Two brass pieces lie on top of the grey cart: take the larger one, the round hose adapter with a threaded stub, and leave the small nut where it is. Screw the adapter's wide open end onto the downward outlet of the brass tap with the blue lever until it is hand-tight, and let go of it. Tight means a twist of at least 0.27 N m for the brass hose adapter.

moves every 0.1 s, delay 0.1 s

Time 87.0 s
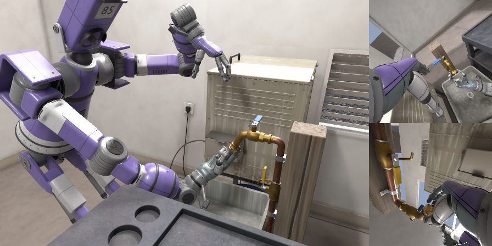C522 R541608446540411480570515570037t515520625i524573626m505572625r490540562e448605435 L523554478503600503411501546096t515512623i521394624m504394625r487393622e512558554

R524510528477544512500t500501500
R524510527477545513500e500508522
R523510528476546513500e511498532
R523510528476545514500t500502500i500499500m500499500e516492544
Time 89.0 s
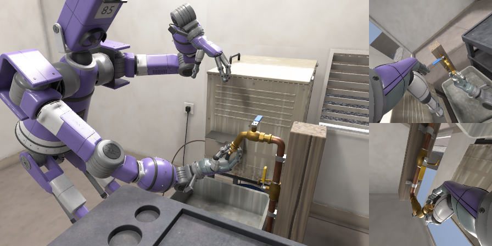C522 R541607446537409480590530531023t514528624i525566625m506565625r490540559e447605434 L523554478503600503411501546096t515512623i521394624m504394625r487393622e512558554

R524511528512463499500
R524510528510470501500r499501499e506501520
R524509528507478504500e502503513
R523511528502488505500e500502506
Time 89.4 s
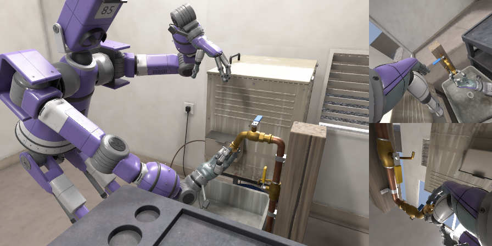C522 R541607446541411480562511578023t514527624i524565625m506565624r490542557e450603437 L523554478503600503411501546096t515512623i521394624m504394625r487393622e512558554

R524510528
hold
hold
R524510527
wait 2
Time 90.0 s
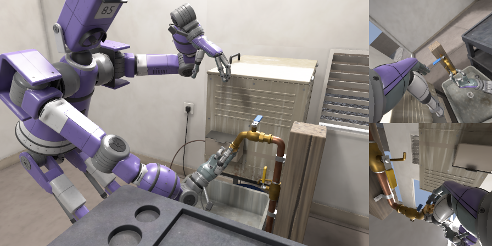C522 R541607445544413480553508585023t514527624i524566625m505565625r489542556e450603438 L523554478503600503411501546096t515512623i521394624m504394625r487393622e512558554

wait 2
R524510528497499503500t501508498i499496499m500498499
Rt500501500i500499500m500499500
Rt500499500i500501500m500501500
Rt500499500i500502500m500502500
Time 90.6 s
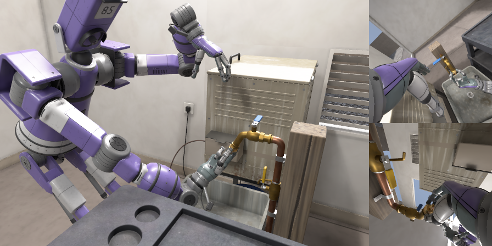C522 R541607446544413480552507585024t514526624i524566625m505565625r489542556e451603439 L523554478503600503411501546096t515512623i521394624m504394625r487393622e512558554

R524510527496500504500t501499500i500502500m500503500
R524510527494503504500t501498500i500503500m500503500
R525510526487518503500t501496500i500505500m500505500r500499503
R525509527480533503500r500499505
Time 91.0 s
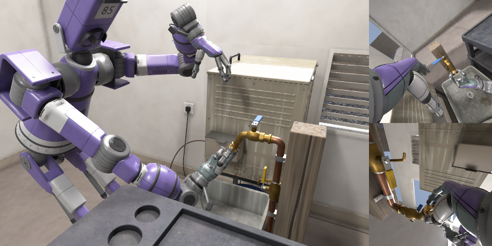C522 R541608446544413480554508584029t514524624i524569626m505568625r489542556e450603438 L523554478503600503411501546096t515512623i521394624m504394625r487393622e512558554

R524509527478540506500m501503500r501499505
R524509527477543510500r501499506
R524509528476545512500r500499505
R524510528476546513500e501508526
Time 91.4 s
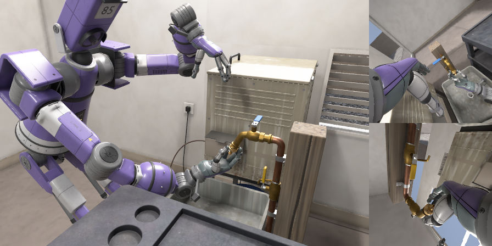C522 R541607445537409480588528538037t515521624i524573626m506573625r490541562e445608434 L523554478503600503411501546096t515512623i521394624m504394625r487393622e512558554

R524510528476546514500e513496533
R524509527476545515500t500501500i500498500m500499501r500500501e518490543
R523509528479538515500t500505500i500494500m500496501e516489543
R522509528483529514500e513489535
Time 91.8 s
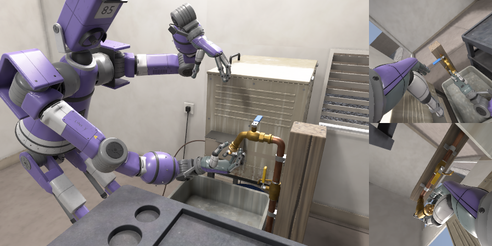C522 R541607445539410481583543466037t515521624i524572625m506573625r490540566e448608448 L523554478503600503411501546096t515512623i521394624m504394625r487393622e512558554

R522508527488519510500t500504500i500494500m500494500
R523508528493508506500t500504501i500494500m500494500
Ri500497500m500494500
Rt500502500i499499499m500499499
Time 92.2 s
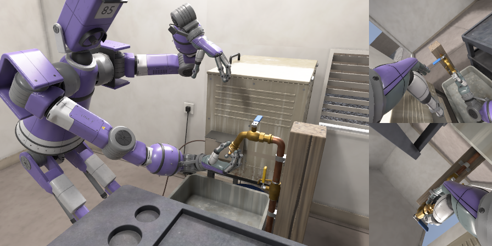C522 R541607445544412481565545439026t515525624i524566626m506567626r490540566e451605458 L523554478503600503411501546096t515512623i521394624m504394625r487393622e512558554

R523509528497499503500t501505498i499495499m500496498r500500499
R524509527497497502500t501510497i499492498m500493497r500500497
R524510527503485497500t501514496i499490497m499491496
R525510528511469491500m499491497r500500497
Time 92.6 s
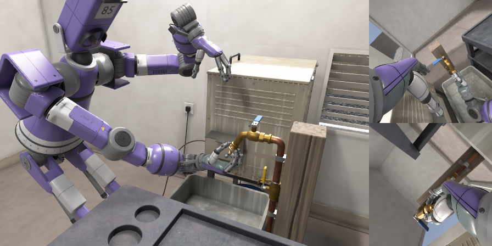C522 R541607445544412481566545440023t515528624i524565626m507566626r490540565e451605457 L523554478503600503411501546096t515512623i521394624m504394625r487393622e512558554

R524511528516458490500i498492498r500500497
R524511528517453491500
R523510528516452493500m500493497r500500497
R523510528515453494500
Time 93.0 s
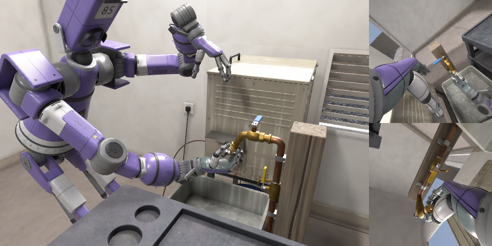C522 R541607445537409480592538497022t514528624i524564626m506565625r490540561e447607438 L523554478503600503411501546096t515512623i521394624m504394625r487393622e512558554

R523510528515454495500r500501497
R523510528514457497500
R523510528513462499500t501508498i499495499m500496499r500500499
R522510529510471502500t500501500i500499500m500499500r500499501
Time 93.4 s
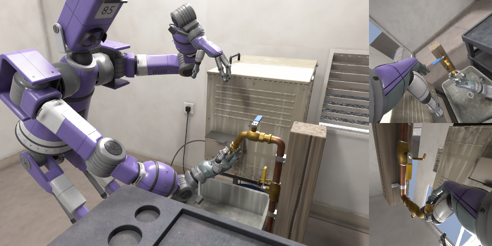C522 R541607445538410480579521557022t514528624i524564626m506565625r490541558e449602433 L523554478503600503411501546096t515512623i521394624m504394625r487393622e512558554

R522510529505481504500t500499500i500501500m500501500r500499502e500503508
R522510528500491504500t500499500i500501500m500502500e498504505
R523511527497497504500t500499500i500502500m500502500e499503504
Rt500498500i500502500m500502500e499501500
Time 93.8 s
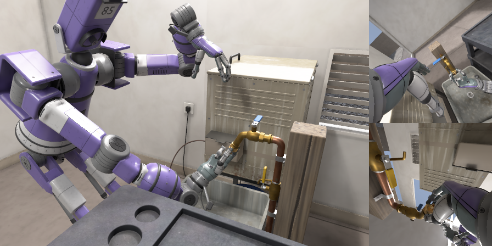C522 R541607445544413480552507585026t514526624i524566626m506567626r490540559e450603438 L523554478503600503411501546096t515512623i521394624m504394625r487393622e512558554

R524510528493508503500t501494500i499508499m500506500r500500502
R525509527485525503500i499506499r500500504
R525510527478538504500t501497500r500500505
R524510527476542508500
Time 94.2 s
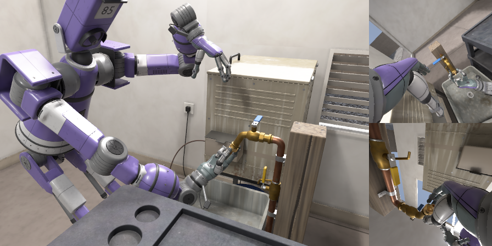C522 R541607445541411479565513575037t515521625i524573625m506572626r490540562e448604434 L523554478503600503411501546096t515512623i521394624m504394625r487393622e512558554

R524509528476545511500r500500502
R524509527476545512500i500499500r500500501e494512519
R524510528476545513500e507502529
R524511528476547515500r500500501e515494537
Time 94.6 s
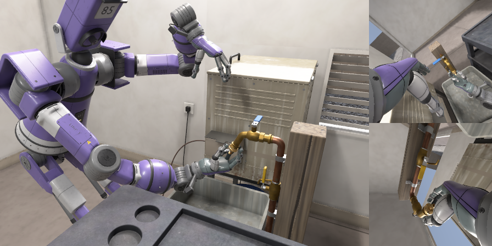C522 R541607445537409480593535514038t515520624i523574625m506573626r490540565e444610437 L523554478503600503411501546096t515512623i521394624m504394625r487393622e512558554

R523510528477543515500t500504500i500497500m500496500e518490544
R523509528480535515500t500505500i500496500m500494500e515488540
R523508528485525513500t500505500i500495500m500494500e511489531
R523508527490514509500t500505500i500495500m500494500e507492520
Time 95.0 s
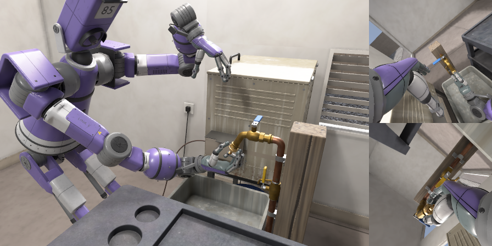C522 R541607445542411482574545449032t515523624i523570625m506570626r490540566e450607453 L523554478503600503411501546096t515512623i521394624m504394625r487393622e512558554

R524508527494505505500t500504500i500495500m500494500e503496509
R524509527496501503500t499500500i500495500m500499499
R523509528497499503500t500504499i500499500m500497499
R523509528497498503500t501510498i500498499m500495498r500501498
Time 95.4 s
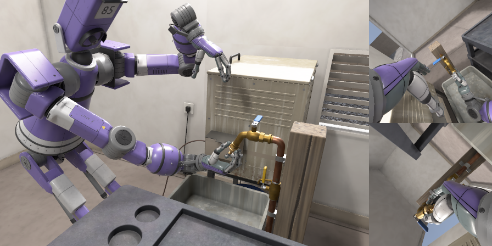C522 R541607445544412481564545438025t515525625i524566626m506566626r490540566e452604458 L523554478503600503411501546096t515512623i521394624m504394625r487393622e512558554

R524510527499493501500t501515496i499494498m500492497r500500497
R525510527507479494500m500491497r500500497
R525510527514464489500t501514496i499493498m500490496r500500497
R524511527516456490500i499493498m500491497r500500497
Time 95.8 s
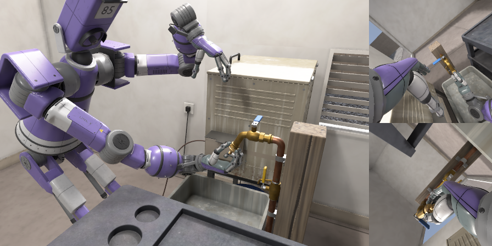C522 R541607445541411481576545452022t515528624i524565625m506566626r490540563e450606451 L523554478503600503411501546096t515512623i521394624m504394625r487393622e512558554

R524511527516452492500t502514496r500500497
R523510528516451494500r500501497
R523511528516452495500
R523511528515456496500t502513496m499491497r500501497
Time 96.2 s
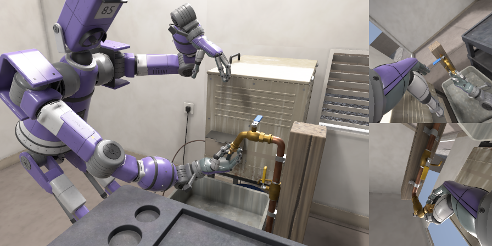C522 R541607445537409480592532524022t515528624i524565625m507566626r490541559e447605433 L523554478503600503411501546096t515512623i521394624m504394625r487393622e512558554

R523510528514458498500
R523510528511466501500
R523510528508475503500r500501499e503503514
R522510529503486504500e499504509
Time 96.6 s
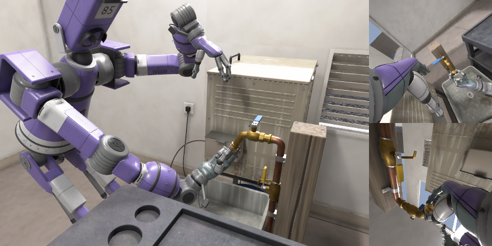C522 R541607445541411480562512577022t515528624i524565625m506565626r490542557e451602435 L523554478503600503411501546096t515512623i521394624m504394625r487393622e512558554

R523511528e499502504
Re499500502
hold
R524510527
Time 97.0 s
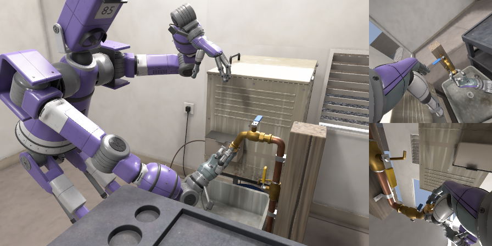C522 R541607445544413480552507585022t515528624i524565625m506565625r490542556e451603437 L523554478503600503411501546096t515512623i521394624m504394625r487393622e512558554

hold
hold
hold
hold
R524510528497499503500t502513497m500493497r500501500
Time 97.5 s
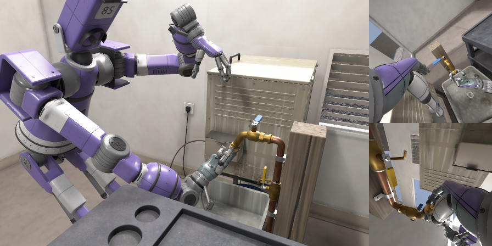C522 R541606445544412480552508585022t515528624i524565625m506565625r490542556e451603437 L523554478503600503411501546096t515512623i521394624m504394625r487393622e512558554

Rt501506499i499497499m500497499
Rt500499500i500501500m500501500r500499500
Rr500499500
Rt500499500i500502500m500502500
R524510528494504504500t500498500i500502500m500502500
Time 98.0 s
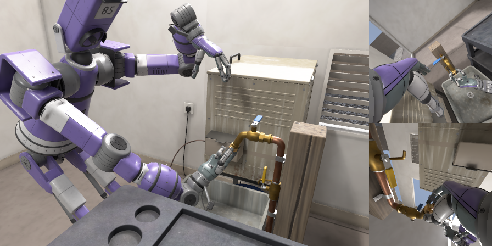C522 R541607445544412480552507585025t515526624i524566625m506566626r490542556e451603439 L523554478503600503411501546096t515512623i521394624m504394625r487393622e512558554

R523511528487519504500t500497500i500504500m500504500
R523511528480535504500t500495500i500505500m500506500r500499504
R523510529477542507500t500496500r500499505
R524509529476544510500t500498500r500499505
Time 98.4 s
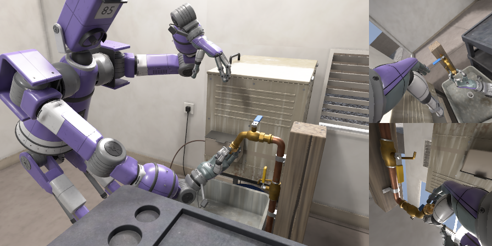C522 R541607445539410479573517567033t515523624i524571625m506570626r490542557e448604433 L523554478503600503411501546096t515512623i521394624m504394625r487393622e512558554

R524509527476545512500r500499506
R524510528476545513500e500510530
R524511528476546514500e513498536
R524510528477545515500t500502500i500498500m500497500r500500502e520489544
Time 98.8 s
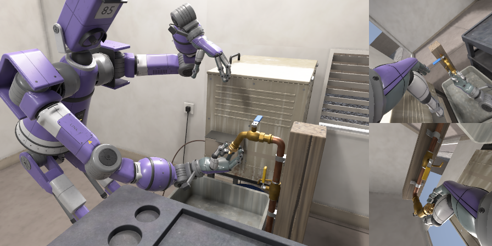C522 R541607446537409480592538500037t515521624i524573625m506573626r490540565e444610439 L523554478503600503411501546096t515512623i521394624m504394625r487393622e512558554

R523509528479538515500t500505500i500495500m500494500r500500501e517488544
R522509528483528514500t500505500e510489536
R522509527488517510500t500504500i500495500m500494500
Rt500504500i500495500m500499499
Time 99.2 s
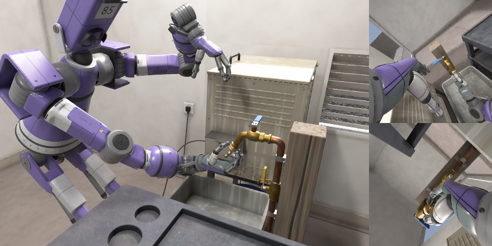C522 R541607446543412481568545443029t515525624i524568625m506568626r490540566e451606456 L523554478503600503411501546096t515512623i521394624m504394625r487393622e512558554

Rt500504500i499500500
Rt500499500i499499500m500498499
R524508528497499503500t500504499i499496499m500495499r500500499
R524509527498496502500t501509497i499492498m500492498r500500497
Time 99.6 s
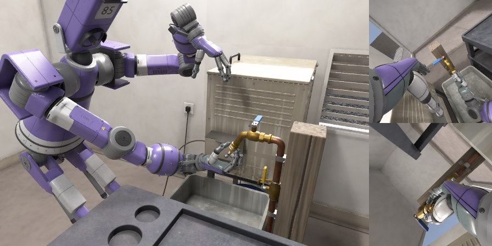C522 R541607446543412481564545438026t515527624i524568626m506568625r490540566e451605459 L523554478503600503411501546096t515512623i521394624m504394625r487393622e512558554

R525509527504483496500t501514496i499491497m500491497
R525509528512468490500i499492498r500500497
R524510528516458490500r500500497
R523511528516453492500t502512497
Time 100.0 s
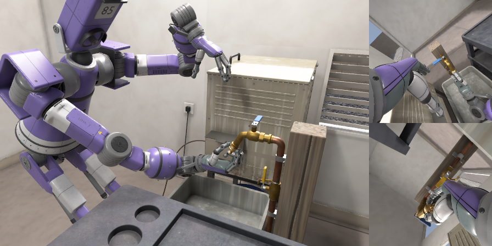C522 R541607445540410480577544454023t515529624i524566625m506567625r490540563e449607449 L523554478503600503411501546096t515512623i521394624m504394625r487393622e512558554

R523511528516452493500r500500497
R523510528516452494500
R523510528515454496500r500501497
R523510528514456497500
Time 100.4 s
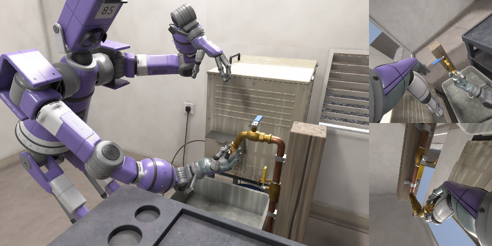C522 R541606445537410479589528536022t515529624i524567625m506566625r490540559e447605432 L523554478503600503411501546096t515512623i521394624m504394625r487393622e512558554

R523510529512463500500t500506499i499496499m500496499r500500499
R523510529509473504500t500501500i500501500m500501500r500499502
R523510528504484505500t500500499r500499502
R523510528500492504500t500500499i500502500m500503500e499504506
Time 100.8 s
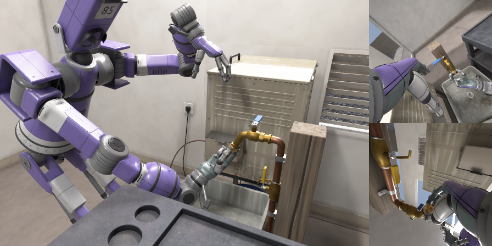C522 R541607445543412480557510581024t515527624i524567626m506566625r490541558e450602435 L523554478503600503411501546096t515512623i521394624m504394625r487393622e512558554

R524510528t501499500i500502500m500503500e498505504
Rt501499500i500503500m500503500e498503501
R525510527491511503500t501495500i500504500m500505500r500500502
R525510527483528503500t500495500r500500504
